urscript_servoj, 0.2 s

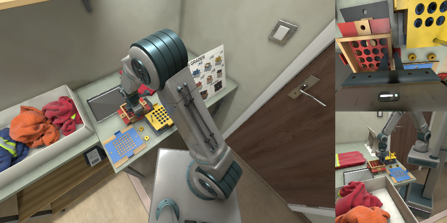R joints -51 36 -1 109 1 35 96, 369 377 54, 0 0 -100, -72 -69 0, 17. Torso joints 505. Base. Head 6 57. Camera -7 157 703, 54 5 -84, 10 -100 0
servoj([-0.8971, 0.6274, -0.0184, 1.8961, 0.0243, 0.6176, 1.6697])
rq_move(216)
set_torso([0.505])
set_base([0.000, 0.000, 0.0000])
set_head([0.0991, 1.0003])

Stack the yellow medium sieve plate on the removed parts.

servoj([-0.8970, 0.6010, -0.0198, 1.8973, 0.0241, 0.6423, 1.6686])
set_base([0.000, 0.000, -0.0002])
